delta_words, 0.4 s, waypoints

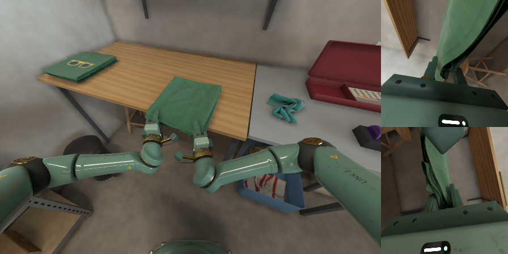R 19 407 344, -16 0 99, 0 -100 0, 27. L -145 407 404, -3 0 100, 0 100 0, 33. Base. Head 0 50. Camera 413, 0 77 64, 100 0 0

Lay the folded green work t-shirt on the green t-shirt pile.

R right 1 tipaway 0 close 6 L up 1 away 1 close 6
